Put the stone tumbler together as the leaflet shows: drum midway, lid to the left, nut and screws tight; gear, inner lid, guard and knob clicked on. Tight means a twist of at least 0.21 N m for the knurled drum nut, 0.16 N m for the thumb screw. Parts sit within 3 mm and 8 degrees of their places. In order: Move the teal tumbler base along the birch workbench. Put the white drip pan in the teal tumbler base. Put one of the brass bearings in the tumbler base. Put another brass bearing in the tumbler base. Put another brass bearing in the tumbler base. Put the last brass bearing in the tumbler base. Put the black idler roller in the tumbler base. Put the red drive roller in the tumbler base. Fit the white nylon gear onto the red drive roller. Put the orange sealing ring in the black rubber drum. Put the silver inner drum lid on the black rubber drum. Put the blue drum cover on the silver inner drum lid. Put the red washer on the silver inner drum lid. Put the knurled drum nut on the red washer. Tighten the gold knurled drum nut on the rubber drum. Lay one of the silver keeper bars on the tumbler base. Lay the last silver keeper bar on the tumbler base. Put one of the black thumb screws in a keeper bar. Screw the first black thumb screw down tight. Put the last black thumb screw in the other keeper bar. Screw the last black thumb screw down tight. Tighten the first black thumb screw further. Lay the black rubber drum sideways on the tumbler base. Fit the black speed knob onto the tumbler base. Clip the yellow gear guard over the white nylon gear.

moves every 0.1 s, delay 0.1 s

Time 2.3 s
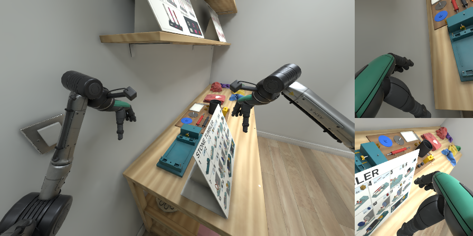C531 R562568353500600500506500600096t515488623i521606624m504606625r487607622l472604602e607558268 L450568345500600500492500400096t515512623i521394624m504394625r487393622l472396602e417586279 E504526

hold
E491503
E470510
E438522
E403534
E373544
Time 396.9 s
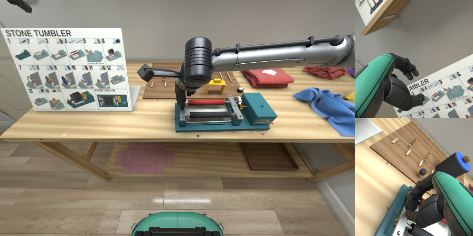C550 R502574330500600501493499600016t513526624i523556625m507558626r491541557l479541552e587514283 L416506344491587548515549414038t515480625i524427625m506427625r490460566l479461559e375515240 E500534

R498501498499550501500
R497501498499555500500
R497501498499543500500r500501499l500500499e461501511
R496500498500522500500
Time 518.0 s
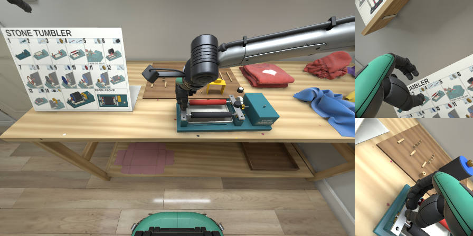C550 R503574329501600500474500596024t514525624i524562626m505564626r490543556l478542551e587504280 L416506344491587548514549414038t515480625i524427625m506427625r490460566l479461559e375516240 E500534

R500499500500452501500t501499500i500506500m501507499r500498507l501498506e523517491 Le500500500
R501499501500455501500t500502500i500501500m501501500l500499504
R501499502500456501500t500502500r500501503l500500503
R501500501500455501500r500500502l500500502e503535508
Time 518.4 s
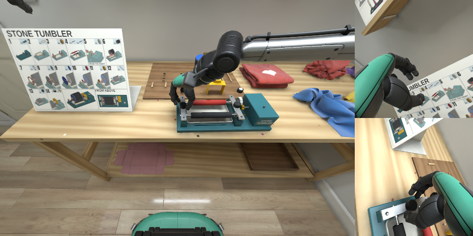C550 R503574329501600500416501554033t515523624i524571625m506571625r490541563l478540557e598513277 L416506344491587548515549414038t515480625i524427625m506427625r490460566l479461559e375516240 E500534

R501500501500454500500r500500502l501499502
R501500500499452500500l500500501
R500499500499455500500r500499501l500500501
R499500499499471501500
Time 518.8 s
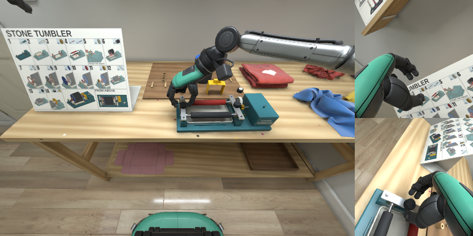C550 R503574329501600500400501493032t515523624i524571625m506571625r490541565l478539559e593525282 L416506344491587548515549414038t515480625i524427625m506427625r490460566l479461559e375516240 E500534

hold
R500500499500498500500
Rt500502500i500497500m500497500
Rt500504500i500495500m500495500
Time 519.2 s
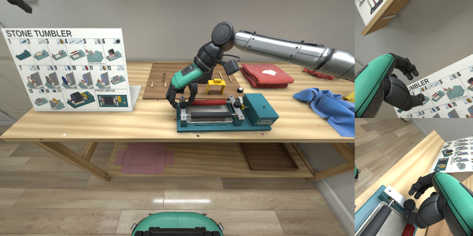C550 R503574329500600500402500482031t515524624i524570625m506570625r490540566l478539559e591527284 L416506344491587548515549414038t515480625i524427625m506427625r490460566l479461559e375516240 E500534

Rt500504500i500495500
Rt500499500i500495500m500495500
Ri500495500m500495500
Ri500495500m500495500
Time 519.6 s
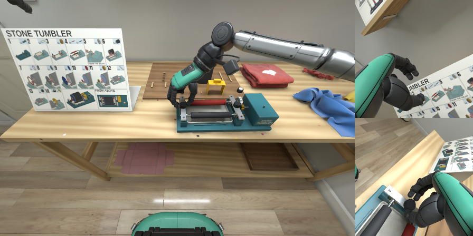C550 R503574329500600500402500483025t515524624i524564625m506564625r490540566l478539559e591526284 L416506344491587548515549414038t515480625i524427625m506427625r490460566l479461559e375516240 E500534

Ri500495500m500495500
Ri500495500m500495500
Ri500495500m500495500
Rt501505499i499497499m500498499
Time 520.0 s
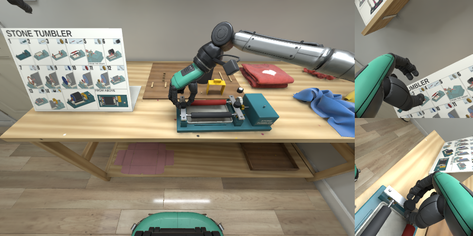C550 R503574329500600500402500483020t515523624i524558626m506558626r490540566l478539559e591526284 L416506344491587548515549414038t515480625i524427625m506427625r490460566l479461559e375516240 E500534

Rt501515497i498494497m500495497r500500498l501500498
Rt502523494i498490496m499491495r500500497
R501499500500505500500t502524493i498489496m499489495r500500497l501501497
R501499500500524500500t502524492i498487495m499488494r500500497e514488490
R500500500500543500500t503523493r500500497l500500498
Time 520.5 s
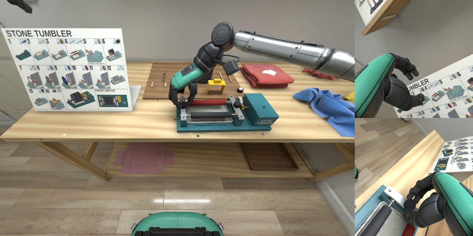C550 R503574329500600500401500485016t514527624i524558625m506558625r490540563l479540557e592526283 L416506344491587548515549414038t515480625i524427625m506427625r490460566l479461559e375516240 E500534

R500499500501549500500r500500497l500500498e518469482
R500499499500547500500i497487495r500500497l500500498
R500499499500534501500
R499499498500517501500t504523493r500501498l500501498e500486496
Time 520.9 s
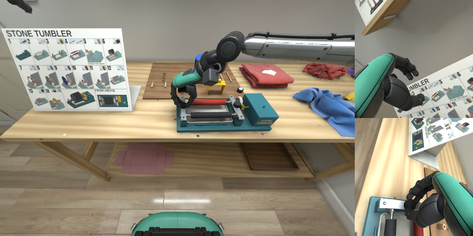C550 R503574329501600500414501550016t513527624i524557625m505558625r490540559l479540554e598514277 L416506344491587548515549414038t515480625i524427625m506427625r490460566l479461559e375516240 E500534

hold
hold
Rr500501498l500501498
R500499498500504500500
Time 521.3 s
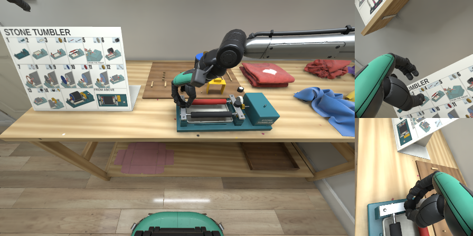C550 R503573329500600500418500557016t513527624i524557625m505558625r490541558l478541552e598512276 L416505343491587548515549414038t515480625i524427625m506427625r490460566l479461559e375515240 E500534

R500499498500519499500
R499500498500534499500t506523492r499502499
R499500498500544499500
R499500497500545500500
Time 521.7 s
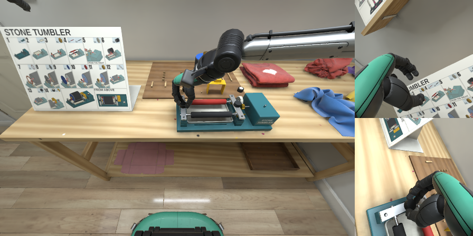C550 R503573329501600500440501580015t513527624i524557625m505558625r490543556l478542551e594507276 L416506343491587548515549414038t515480625i524427625m506427625r490460566l479461559e375515240 E500534

R499499497501532500500
R498499497
hold
hold
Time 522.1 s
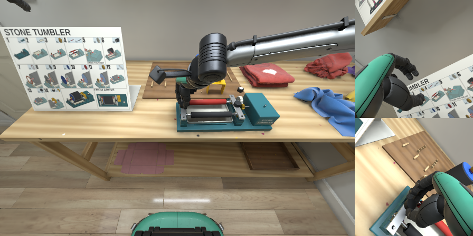C550 R503573329500600501473499596015t513528624i524558625m505558625r490543555l478542551e590504278 L416506343491587548515549414038t515480625i524427625m506427625r490460566l479461559e375515240 E500534

R498500497499519500500e483492506
R498500497499538500500
R498500497500548499500t506522493i497486494m500487494e456488515
R498500498500546499500
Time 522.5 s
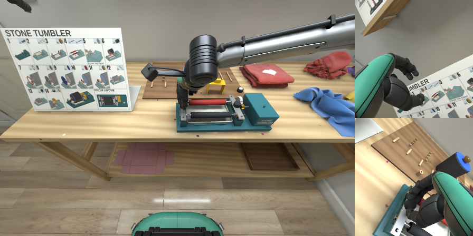C550 R503574329500600500505500600015t511528623i524558625m505559625r490543555l478542551e580502282 L416506344491587548515549414038t515480625i524427625m506427625r490460566l479461559e375516240 E500534

R498499498500530499500t511522494m500485494
R498499497499513500500
R499500497499503500500t514522493i497488495m500483492
R499500497
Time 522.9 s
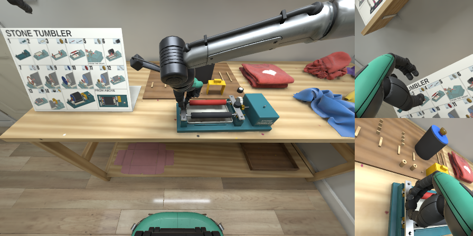C550 R503574329500600501539499592015t508529623i525556625m506561626r490543555l478542551e574501284 L416506344491587548515549414038t515480625i524427625m506427625r490460566l479461559e375516240 E500534

hold
R498500497499507500500t515522493m497483492e491497501
R498500498499519500500
R498500497500522500500
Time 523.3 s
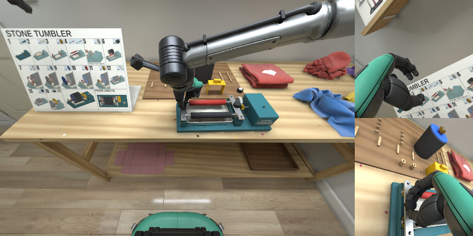C550 R503574329501600500545499590015t510529623i526556625m507561626r490543555l478542551e570500285 L416506344491587548514549414038t515480625i524427625m506427625r490460566l479461559e375516240 E500534

R498500497500514500500t516522492i495488495m498482491
hold
hold
hold
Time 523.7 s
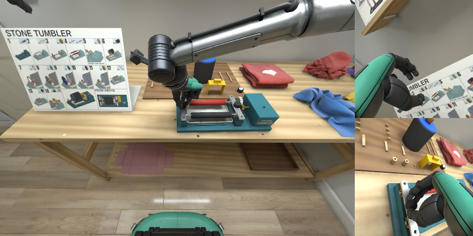C550 R503574329500600501558499581015t511529623i523557625m505561626r490543555l478542551e568501285 L416506344491587548515549414038t515480625i524427625m506427625r490460566l479461559e375516240 E500534

R499500497499513499500
R499500497499524500500
R499500496499521500500
Rt494515495i499491497m501485494
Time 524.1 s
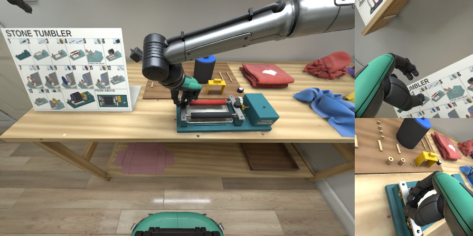C550 R503574330501600501570499571006t524536622i522554624m504560626r490543555l478542551e564502286 L416506344491587548515549414038t515480625i524427625m506427625r490460566l479461559e375516240 E500534

Rt492507498
hold
Rt493509497i499490496m500484493
Ri498489496
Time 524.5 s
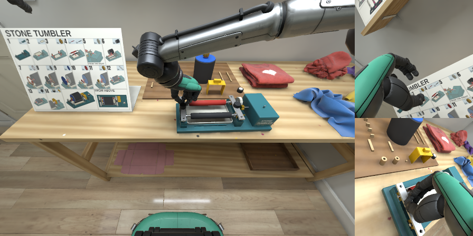C550 R503574330501600501576499565000t525543620i523552624m505559626r490543555l478542551e562502287 L416506344491587548515549414038t515480625i524427625m506427625r490460566l479461559e375516240 E500534

Rt493510496
R498498495i497489496m499483493
R498496495
R498493494e498495498
R498491494499499500500t495511496i498488495m499483492e499493497
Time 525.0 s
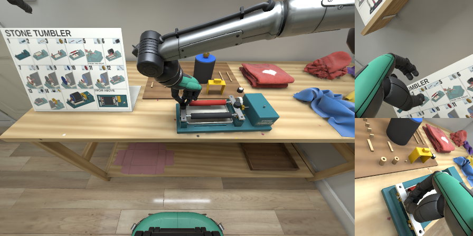C550 R503573330501600501576499565000t525544620i522552625m506558627r490543555l478542551e563502287 L416506344491587548515549414038t515480625i524427625m506427625r490460566l479461559e375516240 E500534

R497492495499492500500t494505498i499493497m500488493r500499502l500499501
R498493496499482500500t492493502i501506500m501501497r500497503l501497503
R498496496499468500500t491482504i501516501m501513499r500498508l501498507
R498499498500456500500t494481504m501515500r500497506l501499507e537498490
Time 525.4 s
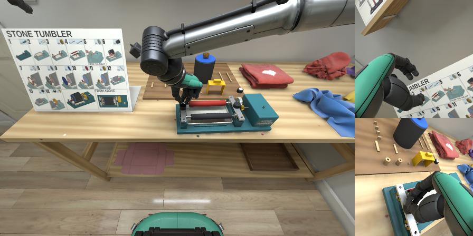C550 R503571329501600500564500577001t519540621i523555625m506557625r490541558l478540553e565500286 L416506344491587548515549414038t515480625i524427625m506427625r490460566l479461559e375516241 E500534

R500500499500450500500i501512500m501512500r500500502
R501500499500448500500r500500502e547506485
R500499499500448500500m500501500r500501503l500500501
R500499499500448500500r500500502
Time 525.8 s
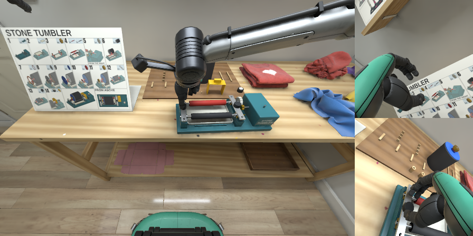C550 R503570329501600500492500600033t515523625i524570625m507571625r490540564l479539559e585502280 L416506343491587548514549414038t515480625i524427625m506427625r490460566l479461559e375516240 E500534

R500499500500449500500i500501500r500500502e534516487
R501499500500451501500r500500501
R501499501500453501500
R501500501500454501500
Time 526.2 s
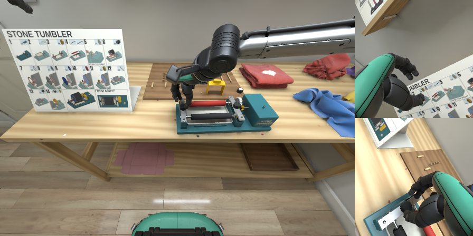C550 R503571329502600500436501577033t515523625i524571625m506571625r490540566l478539559e595507277 L416506344491587548515549414038t515480625i524427625m506427625r490460566l479461559e375516240 E500534

R500499501500461501500
R500499501500477501500
hold
hold
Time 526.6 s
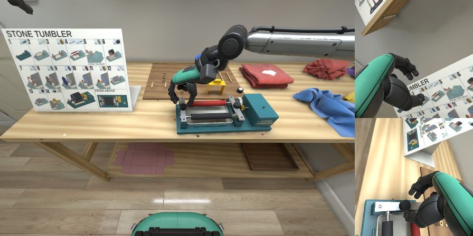C550 R503571329501600501409500542033t515523625i524571625m506571625r490540566l478539559e598516277 L416506344491587548515549414038t515480625i524427625m506427625r490460566l479461559e375516240 E500534

R500500499
hold
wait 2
R500500499
hold
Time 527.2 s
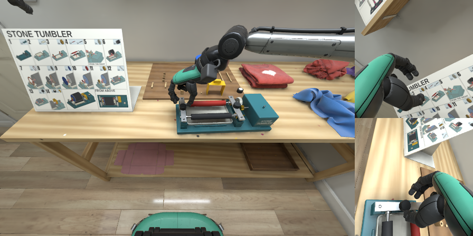C550 R503571329501600501410500543033t515523625i524571625m506571625r490540566l478539559e598516277 L416506344491587548515549414038t515480625i524427625m506427625r490460566l479461559e375516240 E500534

hold
R500500500
hold
R500500500
R500501498500499500500
R499503496499498500500
R499505497
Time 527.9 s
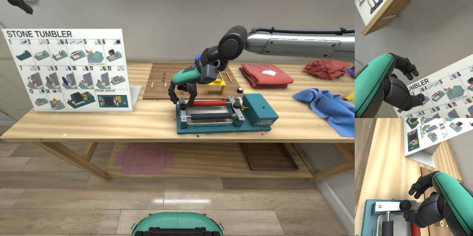C550 R503572328501600500409500542033t515523625i524571625m506571625r490540566l478539559e598516277 L416506344491587548515549414038t515480625i524427625m506427625r490460566l479461559e375516240 E500534

R500507499
R500506500
R500503499
R500501499
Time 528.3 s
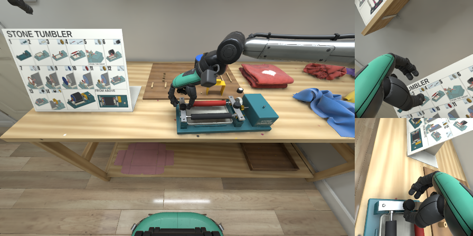C550 R503574328501600500409501541033t515523625i524571625m506571625r490540566l478539559e598517277 L416506344491587548515549414038t515480625i524427625m506427625r490460566l479461559e375516240 E500534

hold
hold
Rt500503500i500498500m500498500
Rt500506500i500495500m500495500
Rt500506500m500495500
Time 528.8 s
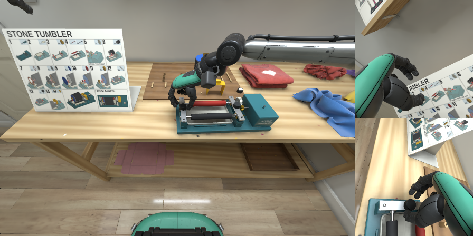C550 R503574328501600500409501541031t515524625i524570625m506570625r490540566l478539559e598517277 L416506344491587548515549414038t515480625i524427625m506427625r490460566l479461559e375516240 E500534

Rt500501499i500495500m500495500
Ri500495500m500495500
Ri500495500m500495500
Ri500495500m500495500
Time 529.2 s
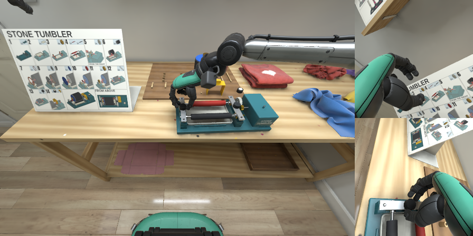C550 R503574328501600500409501541023t515525624i524563625m506563625r490540566l478539559e598517277 L416506344491587548515549414038t515480625i524427625m506427625r490460566l479461559e375516240 E500534

Rt500501500i500495500m500495500
Ri500495500m500495500
Rt500503499i500498499m500498499
Rt501513497i499495498m500495497r500500498l501500499
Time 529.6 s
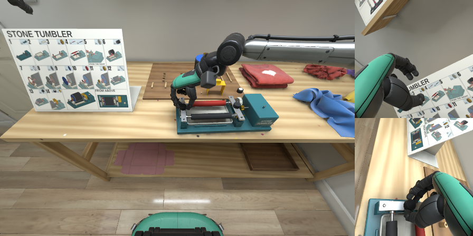C550 R503574328501600500409501541020t515524624i524558626m506559626r490540566l478539559e598517277 L416506344491587548515549414038t515480625i524427625m506427625r490460566l479461559e375516240 E500534

Rt502522494i498492496m499491495r500500497l501500497
R500499500500501500500t502525493i497489496m499489495r500500497
R500499500500512500500m499489495r500500497l501500497
R500499500500527500500t503524493i498488496m499489495r500500497
R500499500501537500500t504524492r500500497l500500498
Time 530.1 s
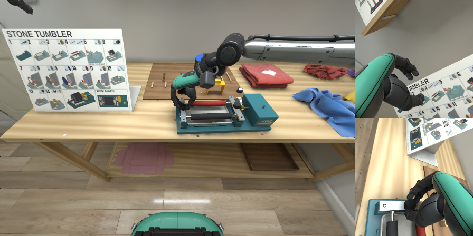C550 R503574328501600499414501551017t513527624i523558625m506558625r490540562l479539556e598515277 L416506344491587548515549414038t515480625i524427625m506427625r490460566l479461559e375516240 E500534

R500499501501539500500t506524492m500488494r500500497l500500498
R500499501500528500500
R500499501500513500500t511524493m500487494r500501498l500501498
Rt514524493i497492497r500501498
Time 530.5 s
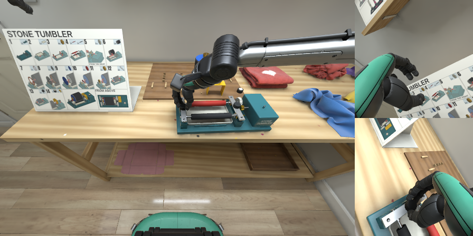C550 R503574328500600500443500582015t507528623i524555625m507559626r490540559l479539553e596510277 L416506344491587548515549414038t515480625i524427625m506427625r490460566l479461559e375516241 E500534

R501499500500501500500
Rt516525492m498486493r500501499l500501499
hold
R500500500500505500500
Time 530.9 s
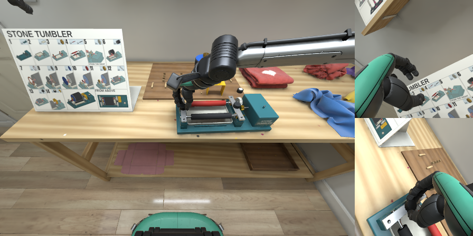C550 R503574328500600500444500583015t508528624i524556625m508559626r490541557l478541552e596510277 L416506344491587548515549414038t515480625i524427625m506427625r490460566l479461559e375516240 E500534

R500500500500517500500t517525492i498491496m498485493r499501499l500501499
R500500500500523499500e486491506
R500499500500516499500t520525491r500501499
hold
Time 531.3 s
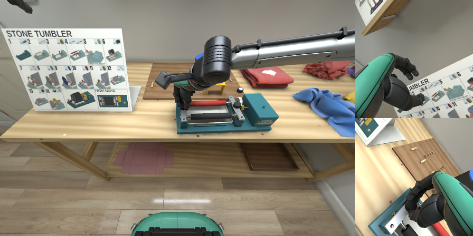C550 R503574328501600500463500593014t506528623i524554624m507559626r490542556l478542551e593507278 L416506343491587548515549414038t515480625i524427625m506427625r490460566l479461559e375516240 E500534

hold
Rt521524492m498484492r500501500
R500499500500502500500
hold
Rt513515497i498495498m498490495
